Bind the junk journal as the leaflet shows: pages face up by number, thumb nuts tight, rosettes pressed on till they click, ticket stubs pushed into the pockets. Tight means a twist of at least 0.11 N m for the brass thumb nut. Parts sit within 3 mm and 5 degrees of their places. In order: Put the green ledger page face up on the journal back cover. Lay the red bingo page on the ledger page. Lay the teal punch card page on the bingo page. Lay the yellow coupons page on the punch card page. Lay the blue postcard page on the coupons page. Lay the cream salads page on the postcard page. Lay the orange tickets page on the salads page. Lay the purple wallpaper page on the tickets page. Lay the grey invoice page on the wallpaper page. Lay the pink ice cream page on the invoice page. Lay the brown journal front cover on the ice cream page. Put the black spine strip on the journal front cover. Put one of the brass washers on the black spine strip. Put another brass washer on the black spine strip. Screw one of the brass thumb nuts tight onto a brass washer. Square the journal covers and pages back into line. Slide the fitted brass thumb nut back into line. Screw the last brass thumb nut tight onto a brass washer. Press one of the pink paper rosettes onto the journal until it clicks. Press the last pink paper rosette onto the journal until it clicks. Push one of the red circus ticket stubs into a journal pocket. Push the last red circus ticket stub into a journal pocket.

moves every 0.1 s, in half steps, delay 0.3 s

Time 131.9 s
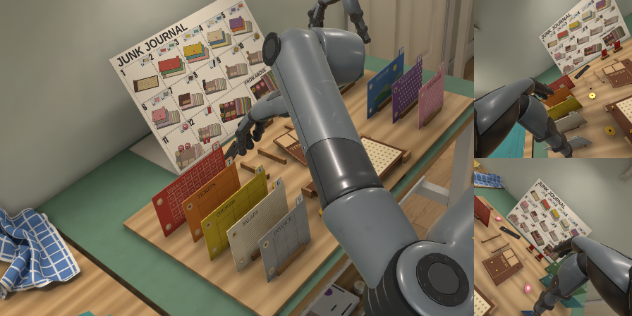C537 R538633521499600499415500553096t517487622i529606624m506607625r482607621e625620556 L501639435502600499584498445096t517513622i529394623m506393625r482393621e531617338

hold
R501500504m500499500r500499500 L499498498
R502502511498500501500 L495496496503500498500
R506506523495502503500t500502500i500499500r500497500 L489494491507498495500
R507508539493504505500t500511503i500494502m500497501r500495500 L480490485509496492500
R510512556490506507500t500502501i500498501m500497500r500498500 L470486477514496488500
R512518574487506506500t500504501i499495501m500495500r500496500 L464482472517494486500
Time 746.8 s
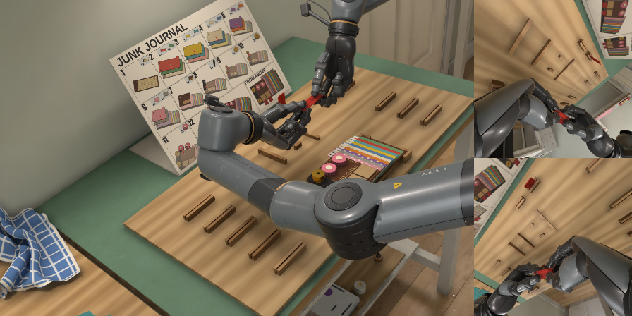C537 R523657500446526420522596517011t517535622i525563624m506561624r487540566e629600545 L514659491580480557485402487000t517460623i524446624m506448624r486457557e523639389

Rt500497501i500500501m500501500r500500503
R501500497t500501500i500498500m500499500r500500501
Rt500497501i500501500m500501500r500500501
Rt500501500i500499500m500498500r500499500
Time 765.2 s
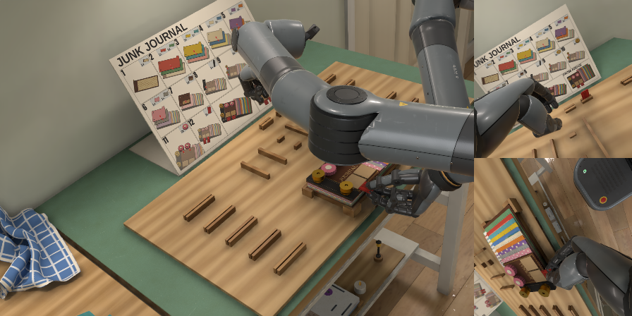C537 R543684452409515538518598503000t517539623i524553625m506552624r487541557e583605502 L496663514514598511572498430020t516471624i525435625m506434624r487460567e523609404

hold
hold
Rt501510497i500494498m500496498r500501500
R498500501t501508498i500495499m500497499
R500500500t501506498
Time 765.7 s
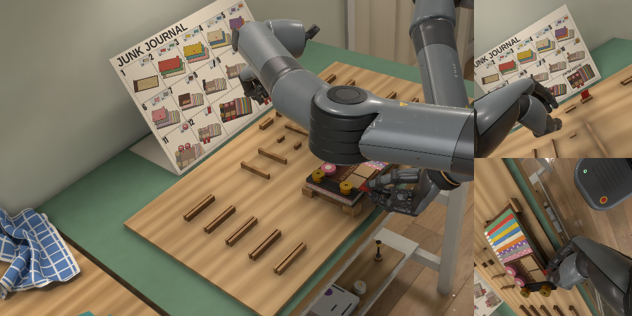C537 R543684452409515538518598503000t516539623i524553625m506552624r486543556e583605503 L496663514514598511572498430020t516471624i525435625m506434624r487460567e523609404

R501500497i500496498m500498499
R501500497t501505498i500496498r500499501e498494494
R502500499r500499502
R503500498t501505499i500497499m500499499
Rt501504499r500499502
Rm500499500
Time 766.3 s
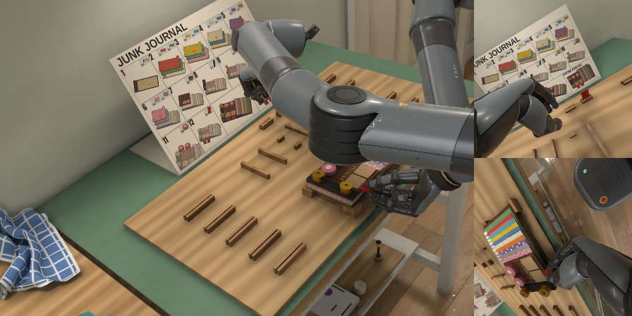C537 R543684452409515538518598503000t517538623i524553625m506552624r487542557e582604502 L496663514514598511572498430020t516471624i525435625m506434624r487460567e522609404

Rr500499502
Rt500504499
hold
hold
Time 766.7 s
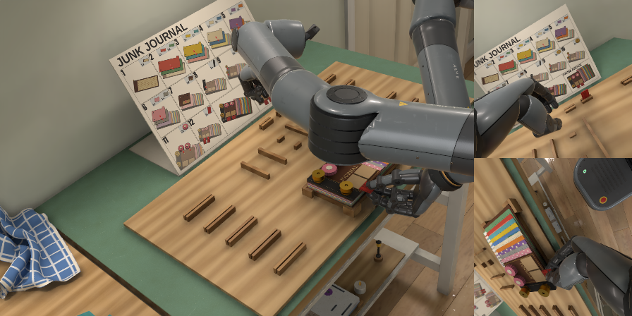C537 R544684452409515538518598503000t517538623i524553625m506553625r487541559e582604502 L496663514514598511572498430020t516471624i525435625m506434624r487460567e522609404

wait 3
Rt500502500i500498500
Rt500499500i500499500m500499500
Ri500501500m500501500
Rt500498500i500502500m500502500
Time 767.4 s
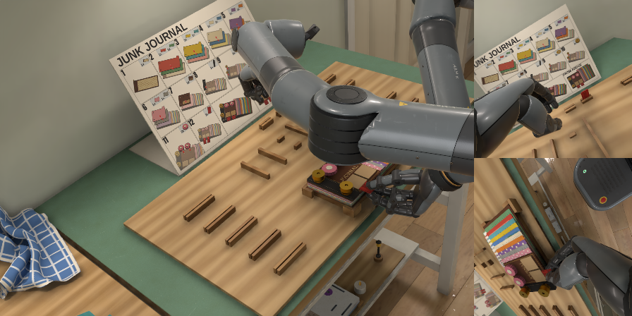C537 R544684452409515538518598503000t517538624i524553625m506552625r487541560e582604502 L496663514514598511572498430020t516471624i525435625m506434624r487460567e522609404

Rt500498500i500503500m500503500
Rt500497500i500503500m500504500
Rt500497500i501506500m500506500r500500502
Ri500504500r500499504
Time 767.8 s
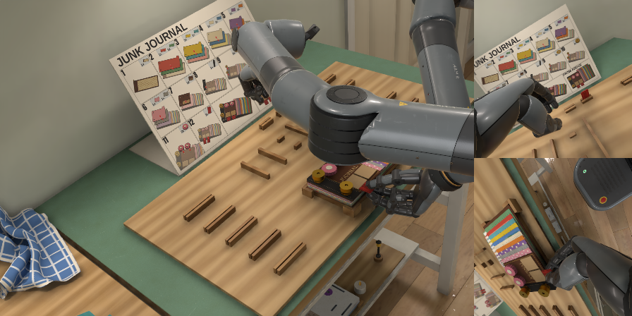C537 R544684452409515538518598503002t516536624i524555625m506554625r487541560e582604502 L496663514514598511572498430020t516471624i525435625m506434624r487460567e523609404

Rr500499505
hold
Rr500500502
Rr500500501
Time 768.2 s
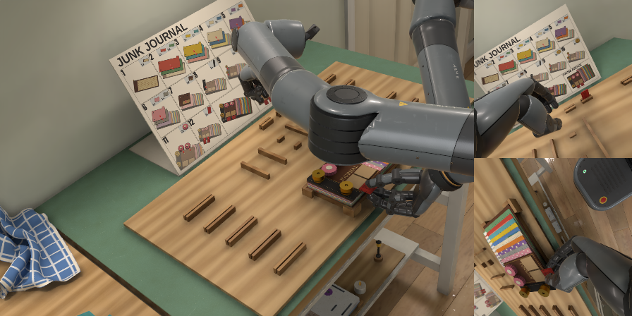C537 R544684452409515538518598503010t516533624i525560625m506560625r487540564e582604502 L496663514514598511572498430020t516471624i525435625m506434624r487460567e523609404

Rr500500501
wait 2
R502500499
R505500497
R509500492
R512498489
R515498487
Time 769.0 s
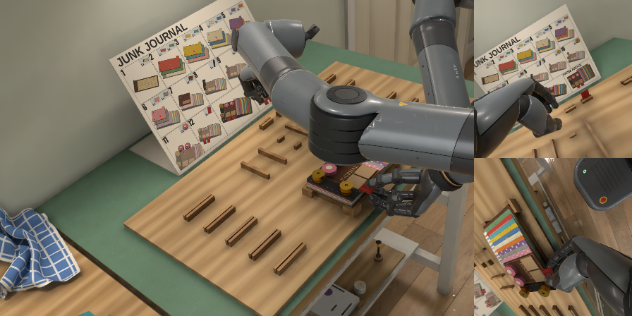C537 R544684451409515538518598503010t516533624i525560625m506560625r487540567e582605501 L496663514514598511572498430020t516471624i525435625m506434624r487460567e522609404

R514498485500498500500t500499500i500501500m500501500
R511490488499498498500
R509480492495498496500t500499500i500502500m500502500
R507468495493496493500t500498500i500503500m500503500
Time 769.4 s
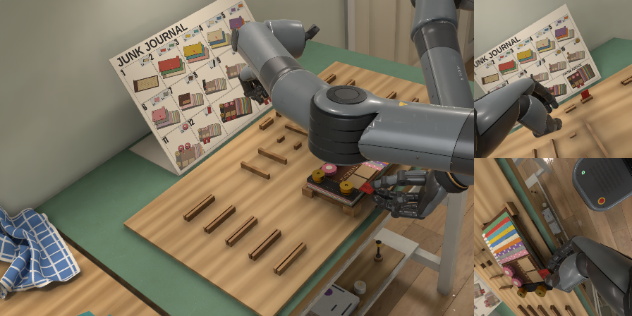C537 R547683449409515538518598503010t516533624i525560625m506560625r487540567e581605499 L496663514514598511572498430020t516471624i525435625m506434624r487460567e522609404

R503460498493494490500i500502500m500502500
R501460504492492488500t501497500i500503500m500503500
R498462508492492488500t501498500i500501500m500501500 L501500502
R495466521490494490500t500497500i500502500m500502500 L503502508
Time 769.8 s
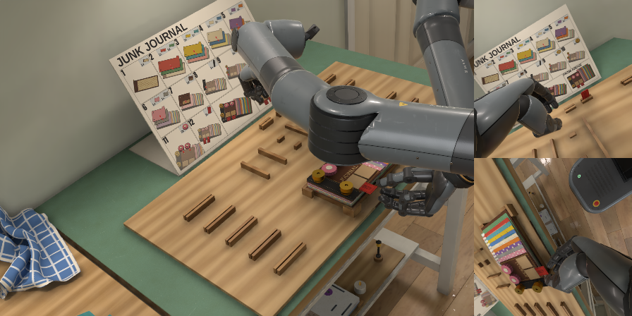C537 R548678447408520535522598500014t516532624i525562625m506563625r487540567e584602504 L496663514514598511572498430020t516471624i525435625m506434624r487460567e523609404

R492472534492496491500 L506504515
R488480547493496490500t500499500 L508508526
R486484551493494490500 L511512534
R486484553493494490500 L513514540
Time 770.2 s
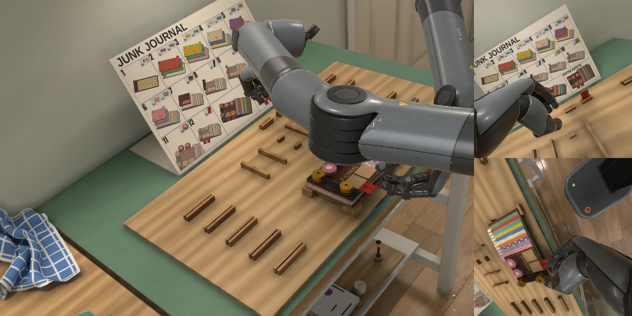C537 R548671450409530528530595495019t517529624i525564625m506565625r487540567e591598515 L496663515514598512572498430020t516471624i525435625m506434624r487460567e523610406

R486484553494496492500e553490553 L513514540
R487484552494496492500 L513512540
R487486552493494490500 L514512541
R486486551492494491500 L514514541
